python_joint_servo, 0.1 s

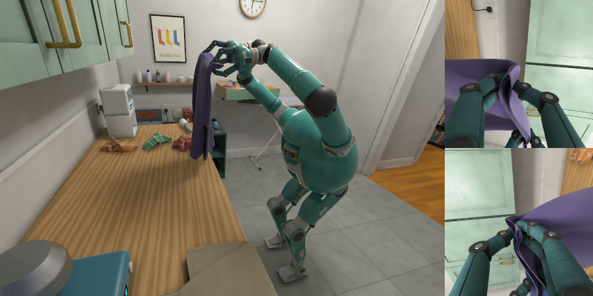R joints 152 53 -64 89 50 -89 -117, 602 -62 1407, 99 0 -14, -14 0 -99, 0, tips 0 -12 146, 12 3 147, -12 3 146. L joints 154 55 -70 92 -128 86 67, 606 59 1388, 99 0 -14, 14 0 99, 0, tips 0 -5 141, 12 -22 146, -12 -21 145. Torso joints 372. Base. Camera 791 850 1433, -25 -86 -44, -96 27 3
right.servo_j([2.655, 0.916, -1.113, 1.547, 0.865, -1.553, -2.051])
right.gripper.move(0.000)
right.move_thumb(0.000, -0.012, 0.146)
right.move_index(0.012, 0.003, 0.147)
right.move_middle(-0.012, 0.003, 0.146)
left.servo_j([2.688, 0.958, -1.226, 1.606, -2.238, 1.499, 1.174])
left.gripper.move(0.000)
left.move_thumb(0.000, -0.005, 0.141)
left.move_index(0.012, -0.022, 0.146)
left.move_middle(-0.012, -0.021, 0.145)
torso.move(0.372)
base.move(0.000, 0.000, 0.000)

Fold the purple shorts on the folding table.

right.servo_j([2.654, 0.916, -1.113, 1.546, 0.863, -1.552, -2.050])
right.move_thumb(0.000, 0.017, 0.129)
right.move_index(0.012, -0.019, 0.135)
right.move_middle(-0.012, -0.017, 0.134)
left.servo_j([2.687, 0.959, -1.226, 1.606, -2.239, 1.497, 1.173])
left.move_thumb(0.000, -0.024, 0.128)
left.move_index(0.012, -0.003, 0.139)
left.move_middle(-0.012, -0.004, 0.139)
base.move(0.012, 0.020, 0.010)
